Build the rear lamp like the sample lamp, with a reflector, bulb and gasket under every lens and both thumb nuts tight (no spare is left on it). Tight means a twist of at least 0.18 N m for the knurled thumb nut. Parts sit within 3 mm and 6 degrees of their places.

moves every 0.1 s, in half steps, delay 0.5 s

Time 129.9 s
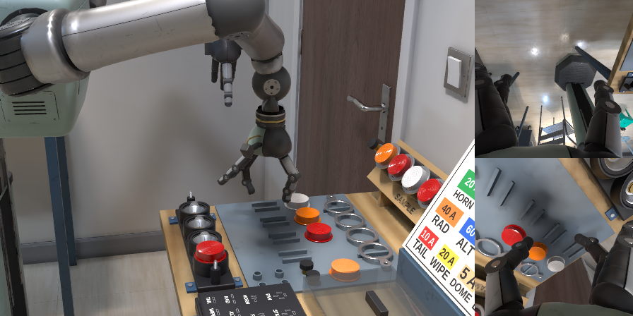C522 R518640559500600499413500550065t500458645i523601631m500540647r477603629e496536499 L491614652500600500510500401126t500576645i523400631m500426647r477400631e433523694

R522538535
R509546509
R500530498
hold
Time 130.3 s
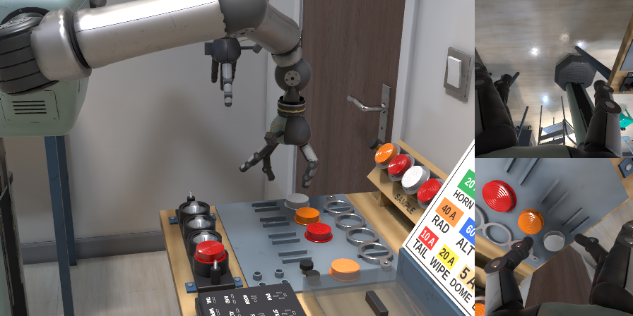C522 R529641578499600499412500548065t500458645i523601631m500540647r477600631e495541520 L491614652500600500510500401126t500576645i523400631m500426647r477400631e434522694

hold
R498498498
R498502498
R498516496
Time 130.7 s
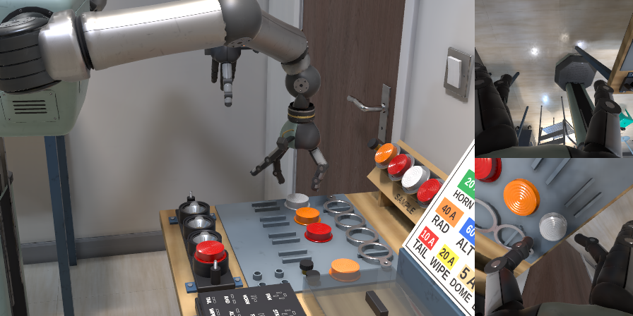C522 R533649585500600500412500547065t500458645i523601631m500540647r477600631e495547527 L491614652500600500510500401126t500576645i523400631m500426647r477400631e434522694

R498526494
R496526496
R496518496
R498512498
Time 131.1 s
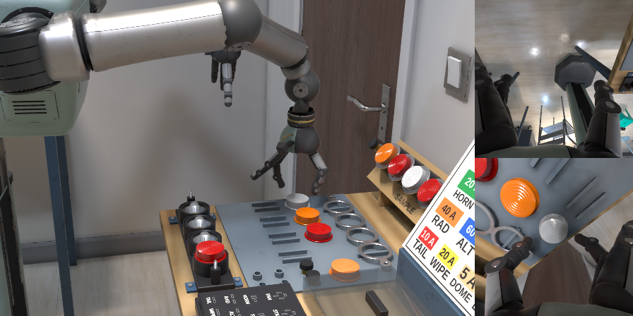C522 R534650585500600500412500547065t500458645i523601631m500540647r477600631e495547527 L491614652500600500510500401126t500576645i523400631m500426647r477400631e433522694

R498508498
R496504498
R498502496
hold
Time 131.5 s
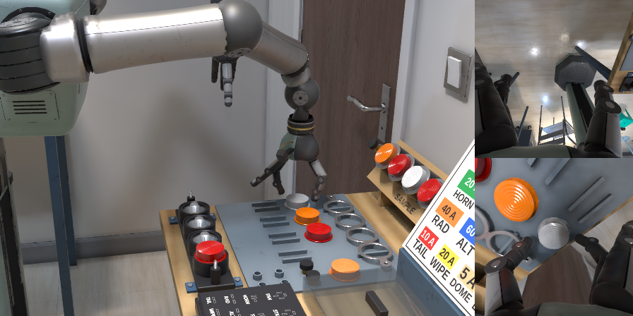C522 R533655584500600500412500547065t500458645i523601631m500540647r477600631e495551527 L491614652500600500510500401126t500576645i523400631m500426647r477400631e434522694

R498498498
hold
hold
Rt500502500i500502498m500498500r500502498
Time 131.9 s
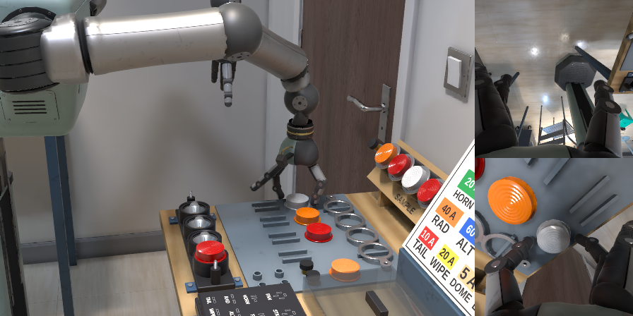C522 R533657584500600500412500547065t500458645i523601631m500540647r477600631e495552528 L491614652500600500510500401126t500576645i523400631m500426647r477400631e433522694

Rt500505500m500495500
hold
Rt500505500m500495500
Rt500505500m500495500r500503497
Rt500505500m500495500
Rt500505500m500495500
Rt500505500m500495500
